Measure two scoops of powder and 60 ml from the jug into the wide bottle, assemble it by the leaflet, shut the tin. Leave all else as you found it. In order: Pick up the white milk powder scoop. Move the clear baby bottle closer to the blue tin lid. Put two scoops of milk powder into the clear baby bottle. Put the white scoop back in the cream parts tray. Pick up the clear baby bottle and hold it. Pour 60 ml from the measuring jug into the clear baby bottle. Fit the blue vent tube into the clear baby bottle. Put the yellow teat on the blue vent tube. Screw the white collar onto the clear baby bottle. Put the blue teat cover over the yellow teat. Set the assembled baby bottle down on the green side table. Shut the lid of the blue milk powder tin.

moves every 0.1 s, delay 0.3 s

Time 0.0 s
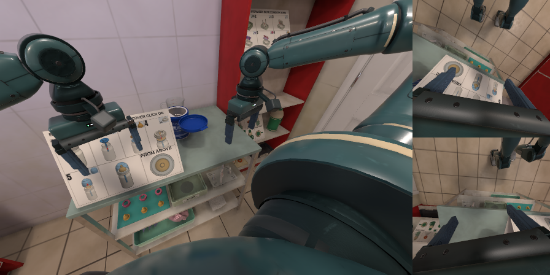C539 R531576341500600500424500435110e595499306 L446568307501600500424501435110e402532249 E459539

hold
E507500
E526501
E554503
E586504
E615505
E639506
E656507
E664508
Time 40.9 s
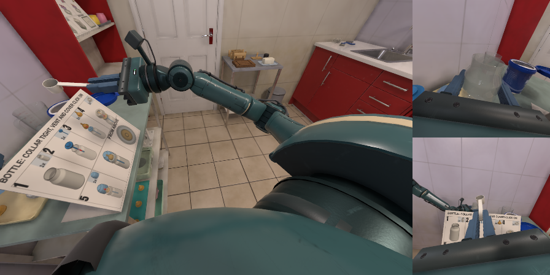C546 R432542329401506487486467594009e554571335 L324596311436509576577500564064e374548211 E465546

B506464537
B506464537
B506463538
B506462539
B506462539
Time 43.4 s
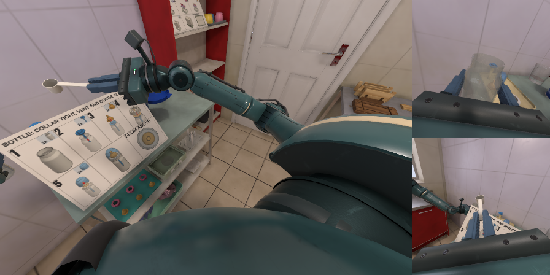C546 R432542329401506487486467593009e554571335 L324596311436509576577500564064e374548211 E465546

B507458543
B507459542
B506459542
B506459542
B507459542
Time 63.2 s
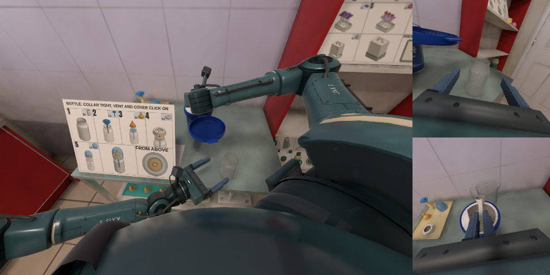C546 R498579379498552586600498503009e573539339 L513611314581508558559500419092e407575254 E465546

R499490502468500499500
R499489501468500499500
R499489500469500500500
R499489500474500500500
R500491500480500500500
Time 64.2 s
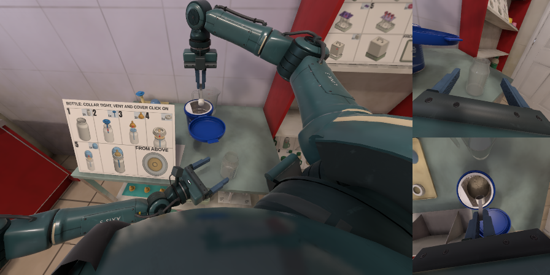C546 R497569381500600504600500503009e561531341 L513611314581508558559500419092e407575254 E465546

hold
R500505504495500500500
R500511507491500499500
R499525505492500499500e491506502
R499538501
R500544499
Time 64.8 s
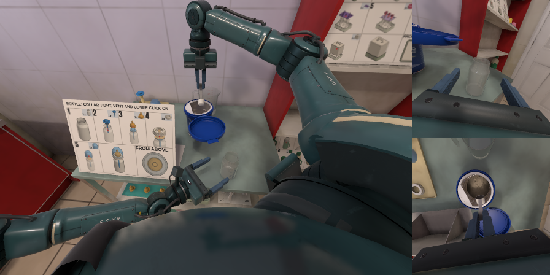C546 R497570382500600501600500502009e559531342 L513611314581508558559500419092e407575254 E465546

R500546498
R500544498
R500543497499501500500
R500537498498501500500
R499530500498500500500e498509499
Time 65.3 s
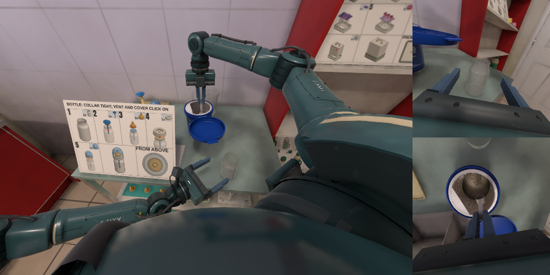C546 R497589383501600494600499503009e558539343 L513611314581508558559500419092e407575254 E465546

R499524500497500501500
R500520501497500501500
R500518503497500500500
R500515506
R499509510
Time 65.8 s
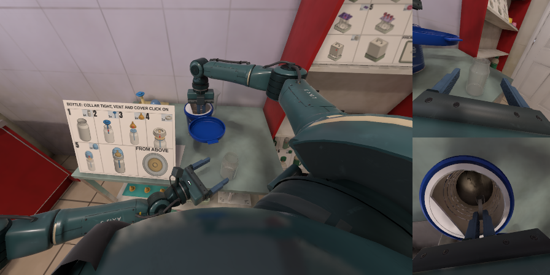C546 R497608382500600491600500502009e557546343 L513611314581508558559500419092e407575254 E465546

R500504515501500500500
R501504517502500500500
R501503518503500500500
R500503518504500499500
R500504518505500499500
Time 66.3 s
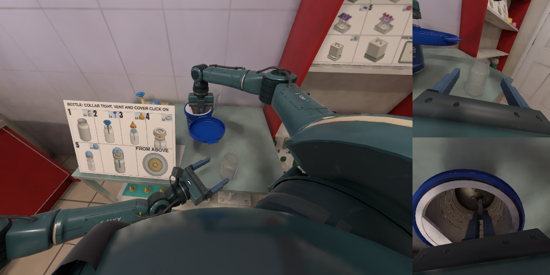C546 R497614386500599488600500502009e552549343 L513611314581508558559500419092e407575254 E465546

R501504517508500500500
R502504514512500500500
R502504505515500499500
R501504496516500499500
R501504490516500500500e529496497
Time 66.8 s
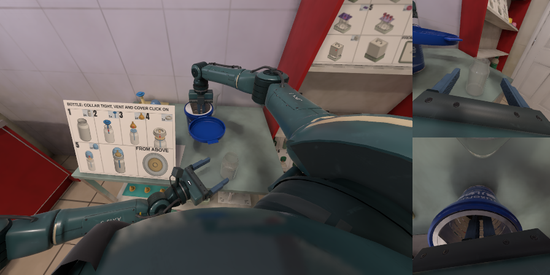C546 R497614395500600496600500502009e548549343 L513611314581508558559500419092e407575254 E465546

R502504488516500500500e525496497
R502501487517501500500e521496497
R501497487516501500500
R500490488514500500500
R500483489512500500500
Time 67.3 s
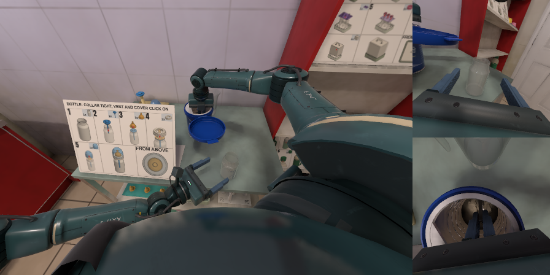C546 R497614394500598522600499502009e561547342 L513611314581508558559500419092e407575254 E465546

R500476489512500500500
R501472490513500500500
R501470489516500500500
R501470489518500500500
R500473490519500500500
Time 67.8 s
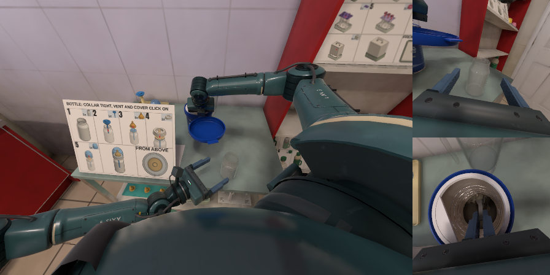C546 R497607387500587549600499502009e569545340 L513611314581508558559500419092e407575254 E465546

R500477492519500500500
R501479493519500500500
R501480494519499500500
R501480494519499500500
R501482494519500500500
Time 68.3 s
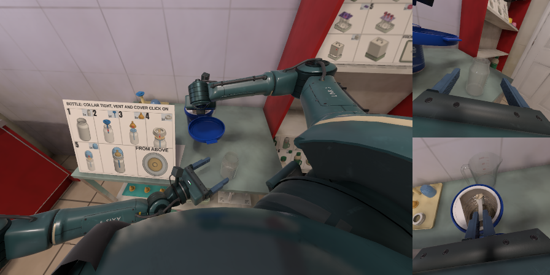C546 R497592382499568574600499502009e572542339 L513611314581508558559500419092e407575254 E465546

R500484495516500500500
R500488496512500500500e496497502
R500493498507500500500e497497501
hold
hold
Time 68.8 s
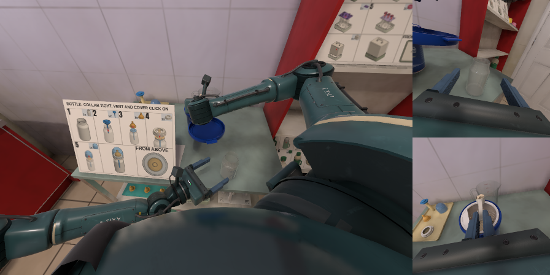C546 R497582378498540592600499503009e571543339 L513611314581508558559500419092e407575254 E465546

R500501500500500500500
hold
R500500500
hold
hold
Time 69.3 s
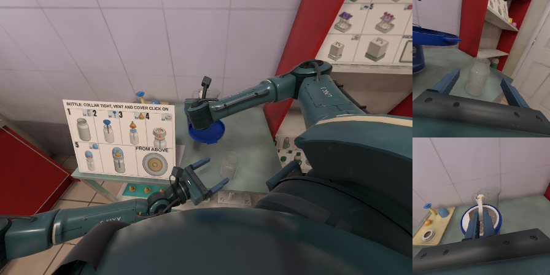C546 R497581378498534594600499503009e570543340 L513611314581508558559500419092e407575254 E465546

R508498510500499500500
R517496520500497500500
R527495527500495500500
R534495529500493501500
R540496522500491501500
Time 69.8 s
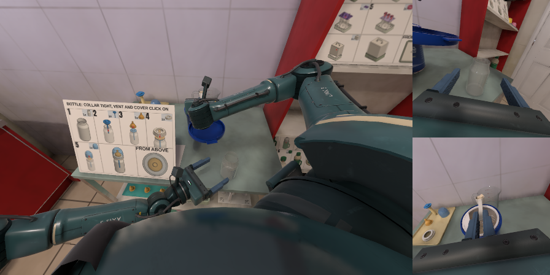C546 R498580379497534594600499504009e572542339 L513611314581508558559500419092e407575254 E465546

R544499512501488501500
R545502499501485500500
R543504489500482500500
R540506479500480501500
R536507472501479501500e539502429
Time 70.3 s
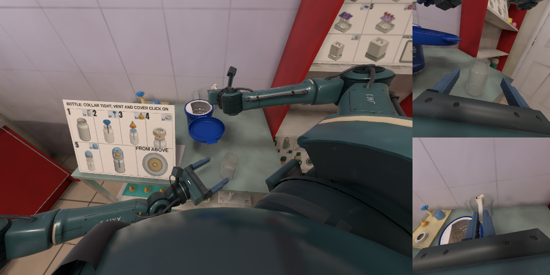C546 R517579391483533593598500518009e598542324 L513611314581508558559500419092e407575254 E465546

R532508466501477500500e529500431
R529508462500476500500e520496436
R526508458500476501500
R522508456501475501500
R517509453501474500500
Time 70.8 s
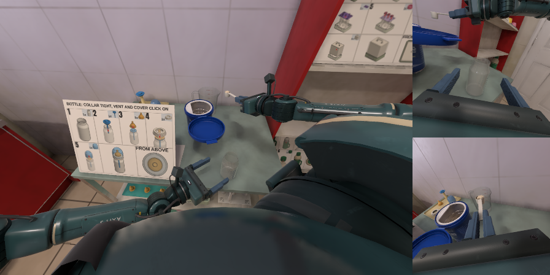C546 R538582379451533581586500552009e621543289 L513611314581508558559500419092e407575254 E465546

R514509452500474500500e501494471
R510509451500474500500e500497478
R506509450500474500500e499495488
R502509449500474500500
R499508448500474500500
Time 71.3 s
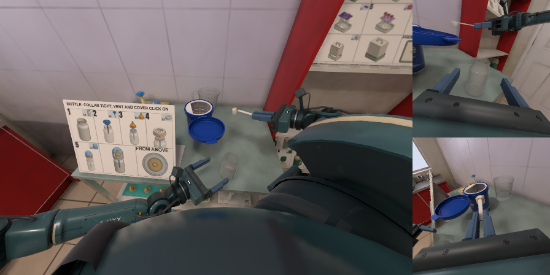C546 R549586355420532552554499584009e625538265 L513611314581508558559500419092e407575254 E465546

R494508448500474501500
R491507448501474501500
R491506455501478500500
R493505465500483500500
R496503481500490500500
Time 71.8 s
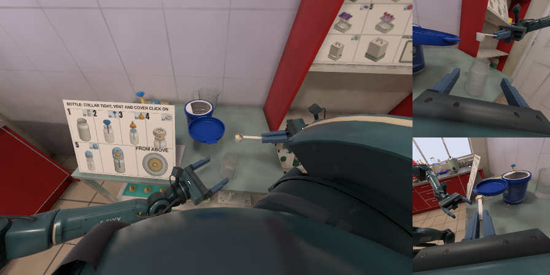C546 R550590327405531511511499599009e624536260 L513611314581508558559500419092e407575254 E465546

R498501494
hold
hold
hold
hold
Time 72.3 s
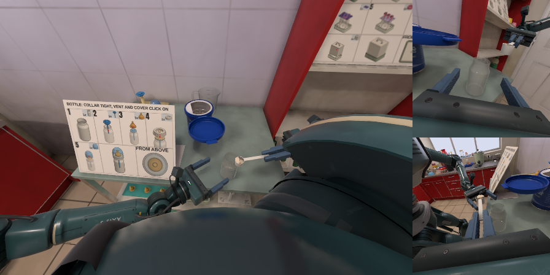C546 R548592312406530487486498599009e624534261 L513611314581508558559500419092e407575254 E465546

R498502509
R497504519498500499500
R496506527492501498500
R496507527484503496500
R497505517474505493500
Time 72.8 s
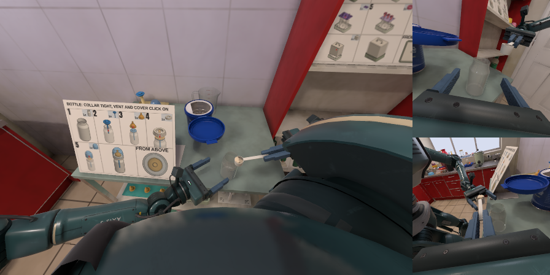C546 R547592314406530487486498599009e624535263 L513611314581508558559500419092e407575254 E465546

R499503505465507491500
R499502498461508490500
R499502498460509490500
R499501499460509490500
R499500499460510490500e496494513
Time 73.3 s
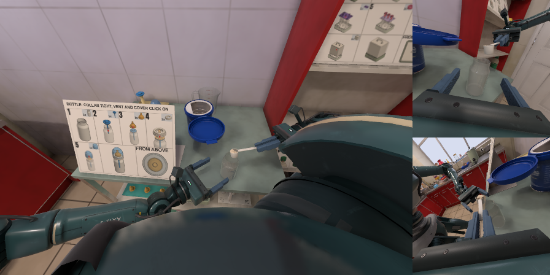C546 R546595323408534481494536593009e623533278 L513611314581508558559500419092e407575254 E465546

R498499500461511489500
R498499501462512489500
R498499501462513490500
R498498501461513490500
R498498501462514490500
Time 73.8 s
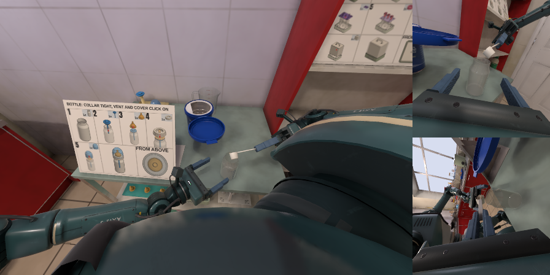C546 R545595323410534472520587545009e621528286 L513611314581508558559500419092e407575254 E465546

R498498501462515490500
R498498502462516491500
R498498502462516492500
R498499503462517492500e498495501
R498499503464517493500
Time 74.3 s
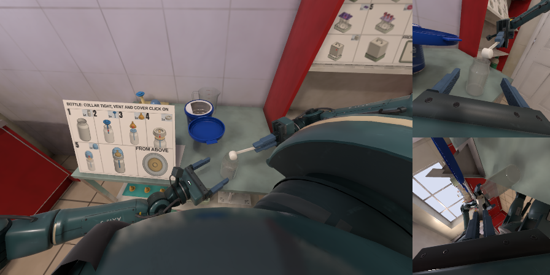C546 R544594323410532472540587472009e618524291 L513611314581508558559500419092e407575254 E465546

R499500502469515494500
R499500502476511495500
R499500501487506497500
hold
R500500500499500500500
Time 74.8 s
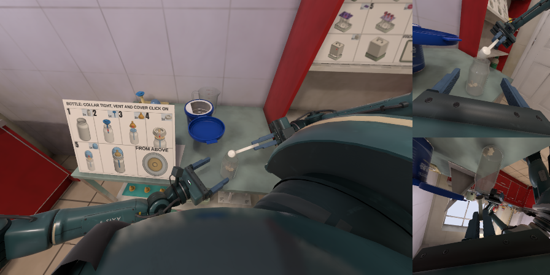C546 R543593324406528479532543416009e617520292 L513611314581508558559500419092e407575254 E465546

hold
hold
hold
R501495498510495501500
R501489497521490502500
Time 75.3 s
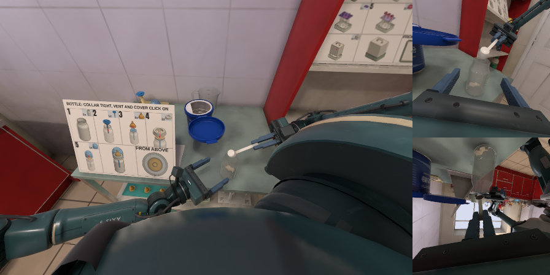C546 R543593325406529481528531409009e616519293 L513611314581508558559500419092e407575254 E465546

R500484496531485502500
R499481497536483504500
R492478504534485510500
R484476513528488517500
R473474524520492523500
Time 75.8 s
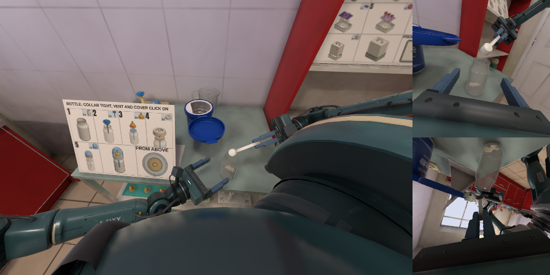C546 R543590324408532477538555425009e617518289 L513611314581508558559500419092e407575254 E465546

R465472531514496526500
R462471534511499525500
R463472533510500520500
R463472533510501514500
R463473533511502509500
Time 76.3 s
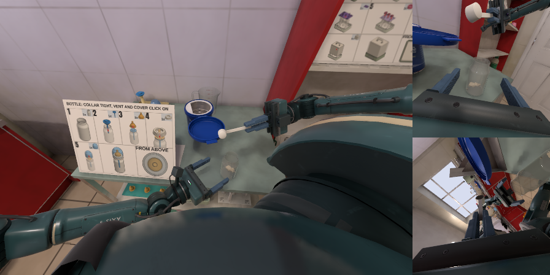C546 R532577333405514472523592467009e618528294 L513611314581508558559500419092e407575254 E465546

R464475533512503503500
R463477533512502496500
R463480534514502487500
R464484535515502480500
R468490533515502473500e470503532
